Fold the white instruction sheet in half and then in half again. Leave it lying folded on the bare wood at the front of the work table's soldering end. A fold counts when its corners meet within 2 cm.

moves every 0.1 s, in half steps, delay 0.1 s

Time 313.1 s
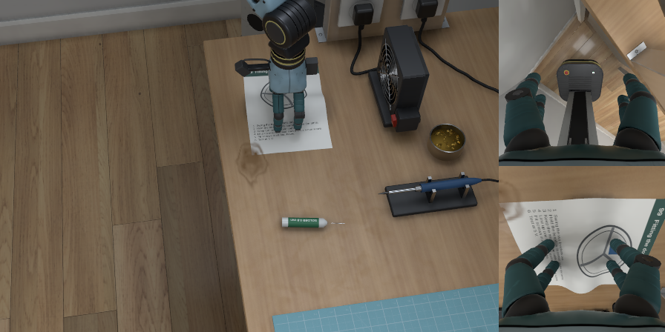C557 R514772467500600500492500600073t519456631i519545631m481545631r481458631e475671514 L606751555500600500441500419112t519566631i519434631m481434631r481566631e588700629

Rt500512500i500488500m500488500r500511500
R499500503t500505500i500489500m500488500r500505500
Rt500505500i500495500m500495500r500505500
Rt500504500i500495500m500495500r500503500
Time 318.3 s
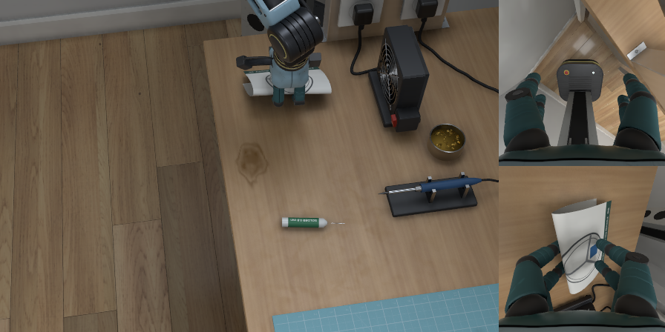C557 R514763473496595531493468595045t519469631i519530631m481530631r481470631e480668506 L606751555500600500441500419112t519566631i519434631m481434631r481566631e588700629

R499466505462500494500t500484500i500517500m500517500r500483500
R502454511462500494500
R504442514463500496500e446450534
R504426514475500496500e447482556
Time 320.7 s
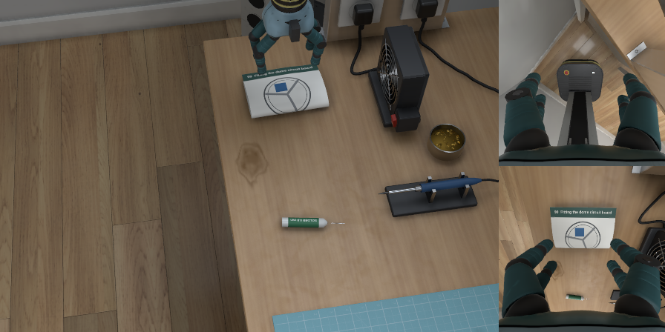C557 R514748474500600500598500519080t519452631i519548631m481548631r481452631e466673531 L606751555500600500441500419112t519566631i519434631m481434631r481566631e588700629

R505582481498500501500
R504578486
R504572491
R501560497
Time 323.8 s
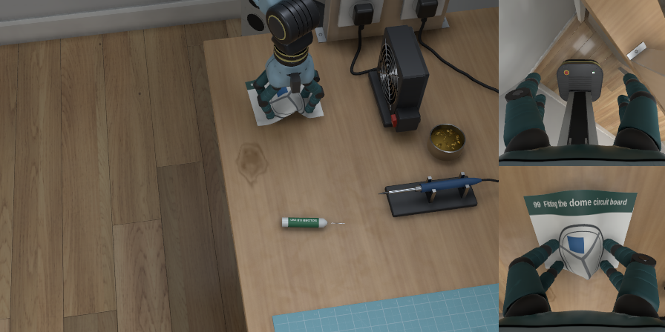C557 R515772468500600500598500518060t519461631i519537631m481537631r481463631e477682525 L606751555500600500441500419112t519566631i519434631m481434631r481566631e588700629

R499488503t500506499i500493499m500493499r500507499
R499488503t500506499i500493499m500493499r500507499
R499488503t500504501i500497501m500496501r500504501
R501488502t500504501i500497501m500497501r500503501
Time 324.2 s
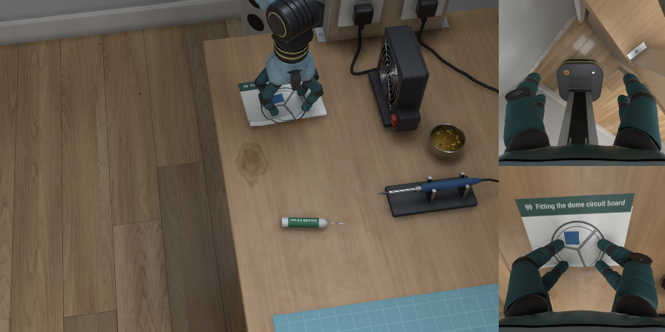C557 R515770468500600500598500518044t519469630i519528630m481528630r481472630e476682526 L606751555500600500441500419112t519566631i519434631m481434631r481566631e588700629

R501486502t500504501i500496501m500496501r500504501
R498486501t500505500m500496500
R498486501t500505500i500495500m500495500r500505500
R499488503t500505500i500496500m500496500r500504500
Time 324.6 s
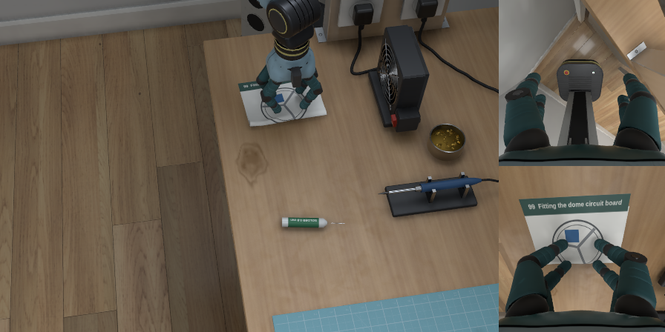C557 R516768468500600500598500518036t519473631i519525631m481525631r481475631e476681526 L606751555500600500441500419112t519566631i519434631m481434631r481566631e588700629

R499488503t500502499i500497499m500497499r500503499
R499488503t500505499i500493498m500493498r500508498
R501488502t500505500i500495500m500495500r500505500
R501488502t500504501
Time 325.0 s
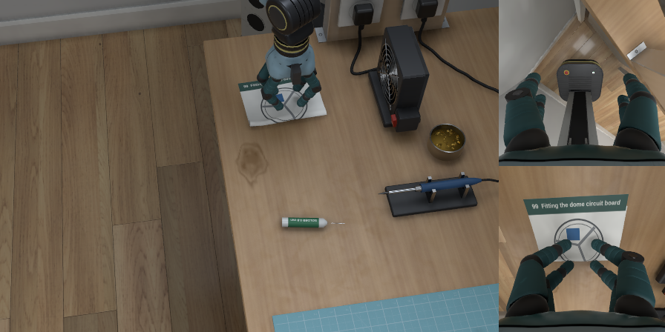C557 R515766468500600500598500519025t519479631i519520630m481520630r481480631e475680526 L606751555500600500441500419112t519566631i519434631m481434631r481566631e588700629

R499488503t500504501i500497501m500498501r500503501
R499488503t500505500i500496500m500496500r500504500
R499488503t500506500i500496500m500496500r500505500
R499488503t500506500i500495500m500496500r500505500
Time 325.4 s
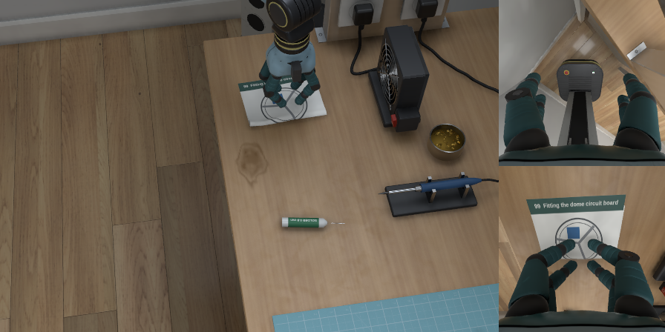C557 R515764468500600500598500519015t519484631i519515631m481515631r481485631e474680526 L606751555500600500441500419112t519566631i519434631m481434631r481566631e588700629

R499488503t500505500i500496500m500496500r500504500
R499486503t500506500i500496500m500496500r500505500
R501486502t500506500i500496500m500496500r500505500
Ri500496500m500496500r500505500
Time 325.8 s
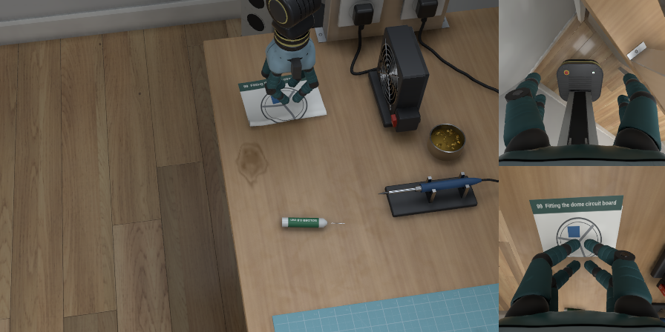C557 R515762468500600500598500518003t519491631i519510631m481511631r481490631e473679526 L606751555500600500441500419112t519566631i519434631m481434631r481566631e588700629

Ri500496500m500496500r500504500
Ri500495500m500496500
Rt500504498i500495498m500496498r500505498
R499498503t500505498i500494498m500495498r500506498
hold
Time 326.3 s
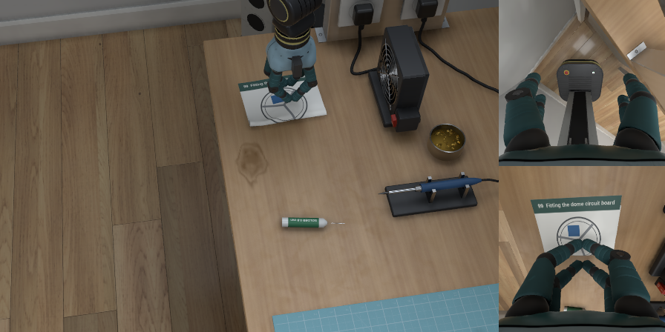C557 R516761468500600500598500519000t519494632i519507632m481507631r481494632e473679526 L606751555500600500441500419112t519566631i519434631m481434631r481566631e588700629

R499500503497500499500m500495498
R496510500489500497500i500495497
R493522500476500495500r500505497
R490530499469498495500
R493530500466498494500t500503498i500495498
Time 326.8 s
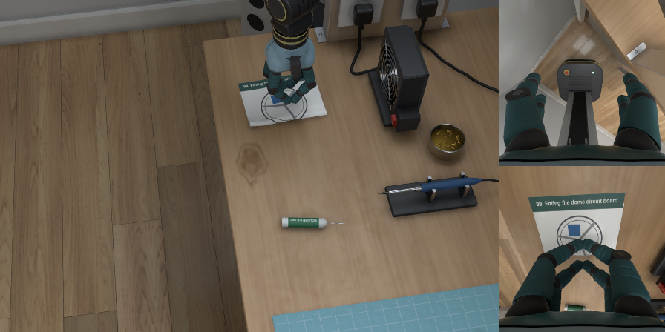C557 R515763468501600494598500519000t519495631i519508631m481507631r481495631e472679528 L606751555500600500441500419112t519566631i519434631m481434631r481566631e588700629

R496528500474498495500m500496498
R497526502482500497500i500495498r500504498
R498524501490500499500
R498522501497500499500i500496498
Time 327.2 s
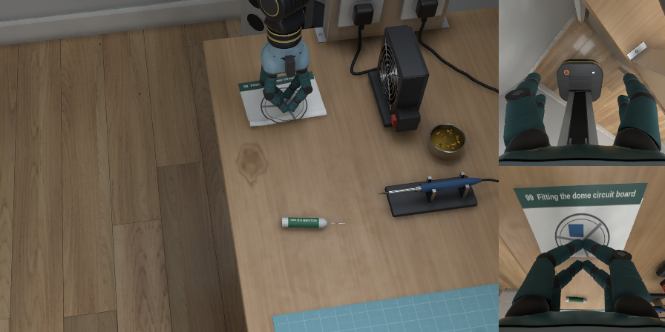C557 R514768467504598478598500519000t519495631i519508631m481507631r481495631e471681534 L606751555500600500441500419112t519566631i519434631m481434631r481566631e588700629

R499516498511500503500
R499510498525500504500t500505498i500494497m500494497r500506497
R500510496535500508500
R501512497536500507500
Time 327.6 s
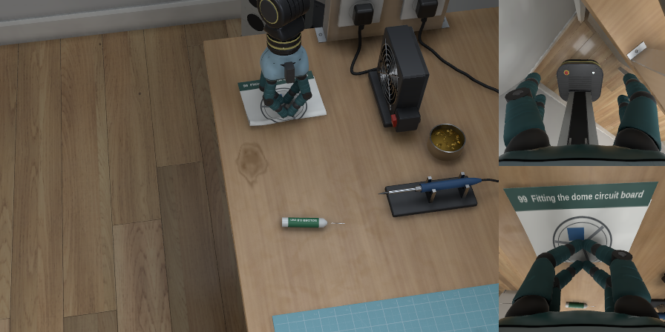C557 R514771467503598483598500519000t518495631i519508631m481507631r481495631e473682532 L606751555500600500441500419112t519566631i519434631m481434631r481566631e588700629

R501510497526500505500i500493498
Rt500505499m500494498
Rt500498500i500500499m500501499r500499499
Rt500484501i500513501m500514501r500485501
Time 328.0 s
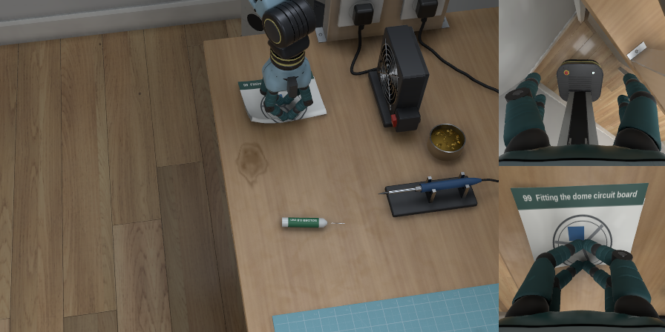C557 R514772466500600500598500520000t518496631i519508631m481507630r481495630e478682524 L606751555500600500441500419112t519566631i519434631m481434631r481566631e588700629

Rt500476501i500521501m500522501r500476501
Rt500475501i500524501m500524501r500474501
Rt500476500i500523500m500523500r500475500
Rt500480500i500520500m500519500r500480500
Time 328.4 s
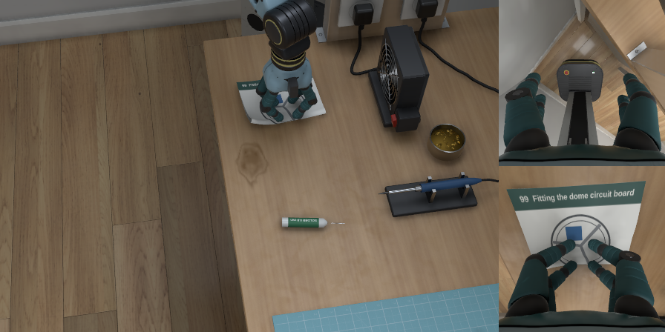C557 R514772466500600500598500519017t518484630i519516630m481517630r481484630e478682524 L606751555500600500441500419112t519566631i519434631m481434631r481566631e588700629

Rt500485500i500516500m500515500r500484500
Rt500490500i500513500m500511500
Rt500501500i500498500m500498500r500503500
Rt500508500i500490500m500490500r500510500
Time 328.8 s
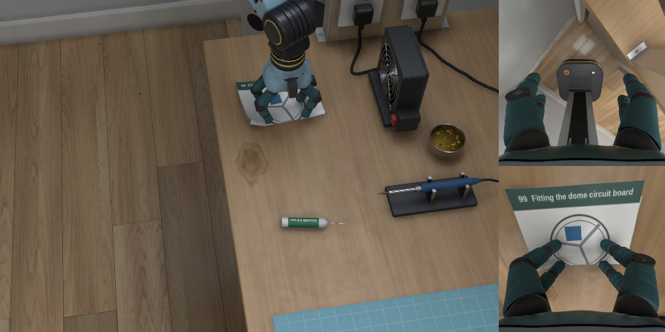C557 R514772466500600500598500519055t518463630i519535630m481536630r481464630e478682524 L606751555500600500441500419112t519566631i519434631m481434631r481566631e588700629

Ri500488500m500489500r500511500
Rt500507500
Rm500494500
Rt500504500i500494500m500496500r500505500
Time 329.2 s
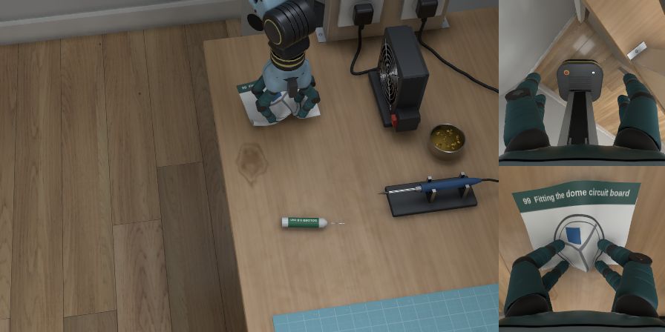C557 R514772466500600500598500519043t518469630i519529630m481528630r481472630e478682524 L606751555500600500441500419112t519566631i519434631m481434631r481566631e588700629

Rm500498500r500503500
Ri500497500
Rr500501500
R500500500m500501500
hold
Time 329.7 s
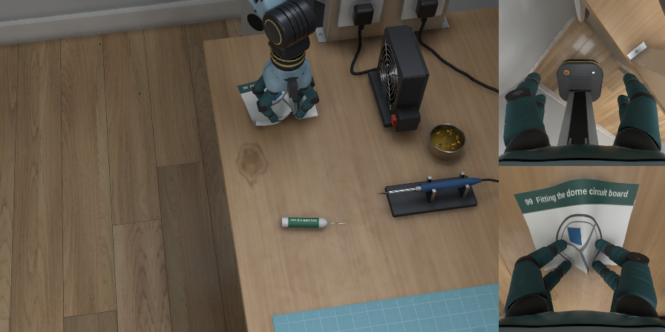C557 R514772466500600500598500519038t518472630i519526630m481524630r481475630e478682524 L606751555500600500441500419112t519566631i519434631m481434631r481566631e588700629

hold
R499500503
hold
R499498503
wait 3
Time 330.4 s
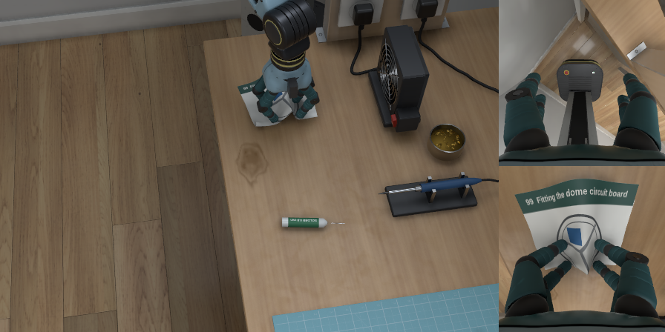C557 R514772466500600500598500519037t518473630i519525630m481525630r481476630e478682524 L606751555500600500441500419112t519566631i519434631m481434631r481566631e588700629

Rt500500501i500500501m500501501r500499501
Rt500492501i500508501m500509501r500491501
Rt500482501i500520501m500520501r500479501
Rt500479500i500524500m500524500r500475500
Rt500481499i500522499r500480499
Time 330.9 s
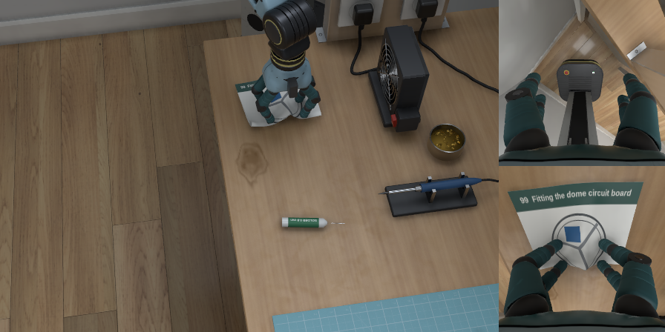C557 R514772466500600500598500519057t518461632i519535632m481536632r481465632e478682524 L606751555500600500441500419112t519566631i519434631m481434631r481566631e588700629

Rt500491499i500518498m500511499r500485498
Ri500506500r500491499
Rt500501500m500502500r500497500
Rt500492500i500507500m500510500r500492500
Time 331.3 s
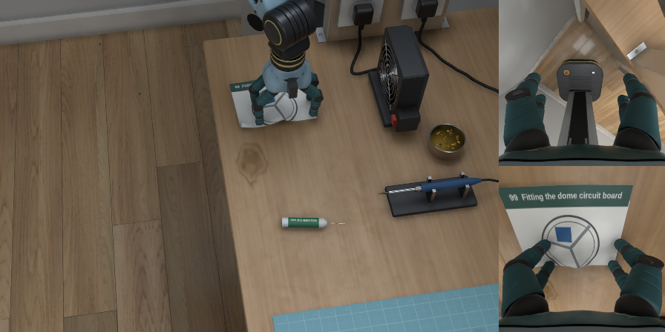C557 R514772466500600500598500519089t518449631i519553631m481550631r481447631e478682524 L606751555500600500441500419112t519566631i519434631m481434631r481566631e588700629

Rt500486500i500513500m500516500r500487500
Rt500486500
Rr500492500
hold
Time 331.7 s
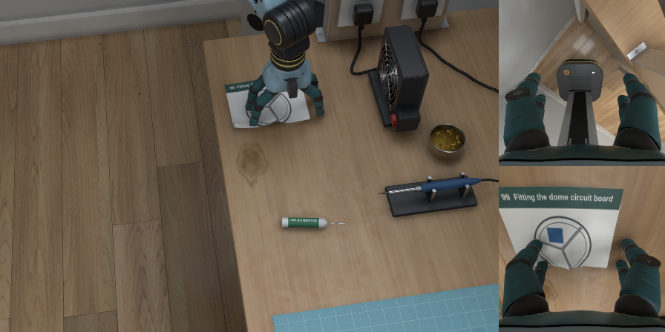C557 R514772466500600500598500519112t518435631i519564631m481564631r481436631e478682524 L606751555500600500441500419112t519566631i519434631m481434631r481566631e588700629

hold
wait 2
R492486502
R482476501500502500500
R467476496500506500500
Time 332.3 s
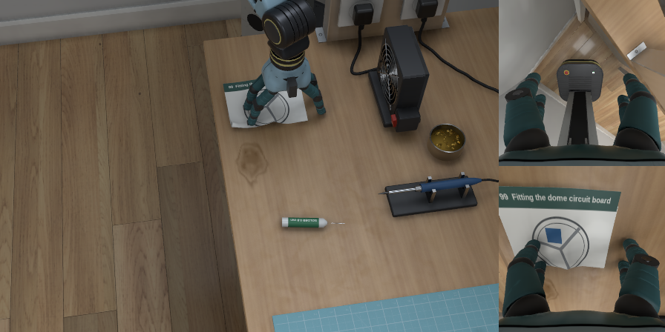C557 R513771466500600500598500519112t518434631i519566631m481566631r481434631e478682524 L606751555500600500441500419112t519566631i519434631m481434631r481566631e588700629

R457488490499508498500
R460506491499508498500
R471520494
R487526498
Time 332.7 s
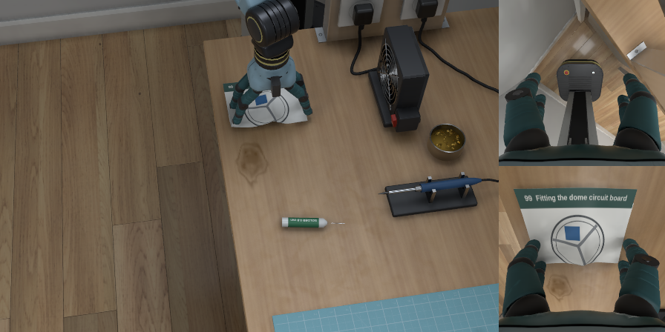C557 R507770464500600500599500516112t518434631i519566631m481566631r481434631e475680525 L606751555500600500441500419112t519566631i519434631m481434631r481566631e588700629

R496524500
R499516503
hold
Rt500502501r500501501
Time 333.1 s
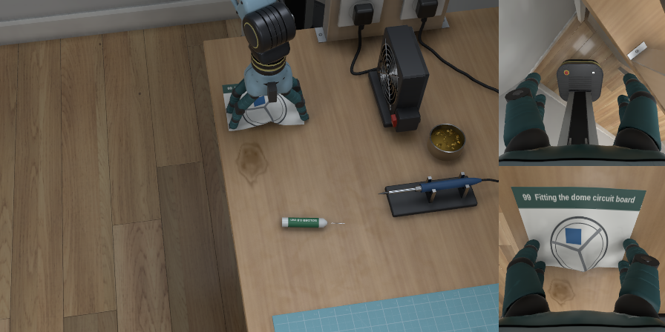C557 R506773464500600499599500515112t518433631i519566631m481566631r481433630e477681524 L606751555500600500441500419112t519566631i519434631m481434631r481566631e588700629

hold
Rm500499501
R499508503r500502501
R499496503
R499482503t500507500i500494500m500494500r500506500
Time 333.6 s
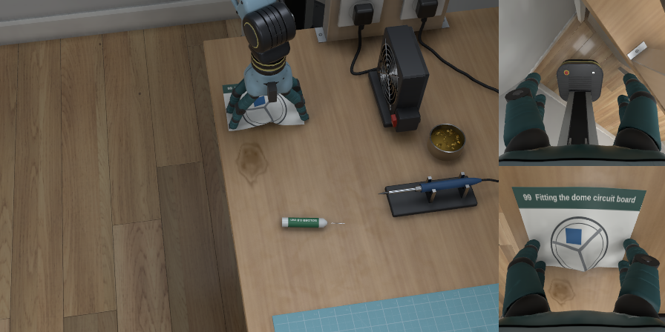C557 R506773464500600499599500515112t518433631i519566631m481567631r481433631e477681524 L606751555500600500441500419112t519566631i519434631m481434631r481566631e588700629

R497470502t500506500
R494462501t500510500i500489500m500490500r500510500
R482470501t500511500i500488500m500489500r500511500
R470484501t500512500i500488500m500489500r500511500
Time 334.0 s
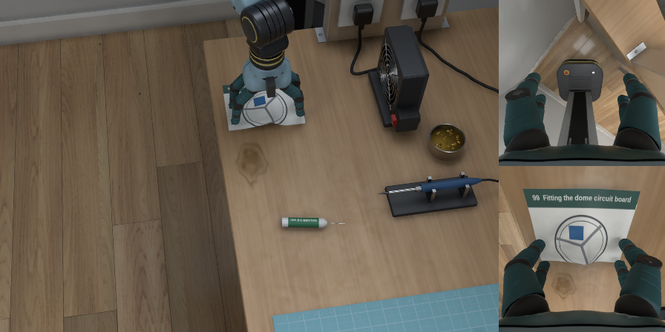C557 R505768463500600500599500515100t518442631i519558631m481559631r481441631e474679525 L606751555500600500441500419112t519566631i519434631m481434631r481566631e588700629

R467494499t500511500i500488500m500489500r500511500
R466498497t500511500i500488500m500489500r500511500
R476498498t500511500i500488500m500489500r500511500
R484498500t500511500i500488500m500489500r500511500
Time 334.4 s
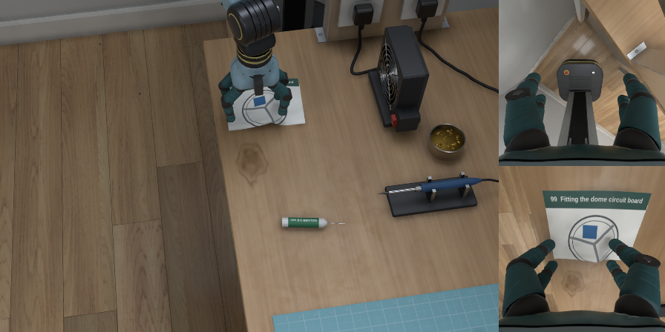C557 R499767463501600500599499515071t518457631i519544631m481546631r481454632e472677526 L606751555500600500441500419112t519566631i519434631m481434631r481566631e588700629

Rt500511500i500488500m500489500r500511500
Rt500512500i500488500m500489500r500511500
Rt500512500i500488500m500488500r500511500
Rt500513500i500488500m500488500r500512500
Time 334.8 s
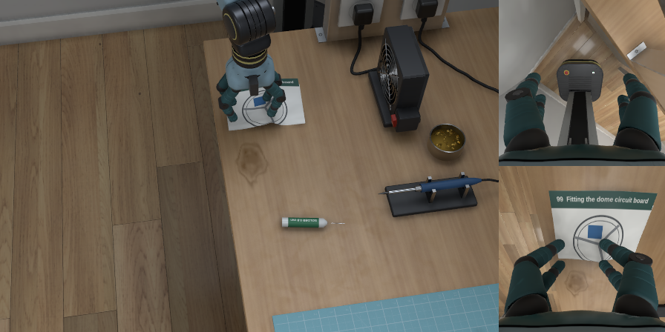C557 R498767463500600500599500515044t518470631i519531631m481534632r481466632e471677526 L606751555500600500441500419112t519566631i519434631m481434631r481566631e588700629

Rt500513500i500488500m500487500r500513500
Rt500506500i500488500m500487500r500513500
Rt500506500i500494500m500494500r500507500
Ri500495500m500493500r500507500
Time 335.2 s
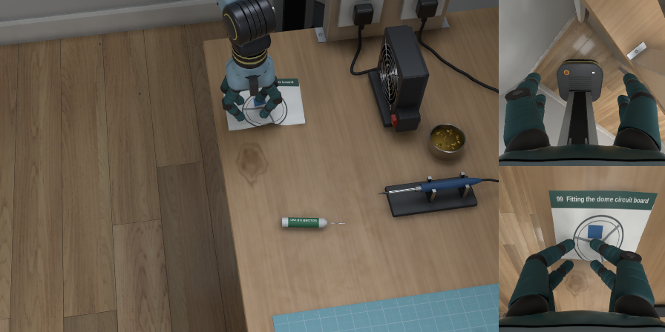C557 R498767463500600500599500515018t518483632i519517631m481519632r481480632e471677526 L606751555500600500441500419112t519566631i519434631m481434631r481566631e588700629

R501498502t500504498i500496498m500495498r500505498
R514500504500502500500t500500499i500499500m500497500r500503500
R526502505500506500500t500499500m500499500r500501500
R535504508
